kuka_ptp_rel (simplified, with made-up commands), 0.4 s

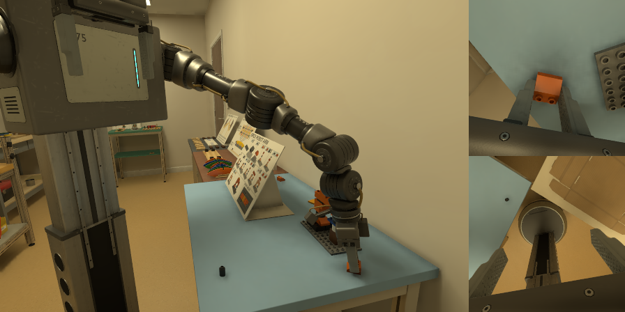R joints 142 21 -109 131 -58 37 -158, 363 -133 487, 0 0 -100, 0 -100 0, 110. L joints 68 7 -108 25 -51 1 -57, 681 242 22, 20 3 -98, -14 99 0, 31. Torso joints 923. Camera 739 -378 439, -53 81 -23, 84 54 -3

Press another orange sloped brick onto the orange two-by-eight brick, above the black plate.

R: PTP_REL {A1 0.00, A2 -0.04, A3 0.03, A4 0.02, A5 0.02, A6 -0.01, A7 0.06}
L: PTP_REL {A1 0.84, A2 1.43, A3 0.95, A4 3.27, A5 -0.80, A6 -1.62, A7 0.82}
L: GRIP(19.6)
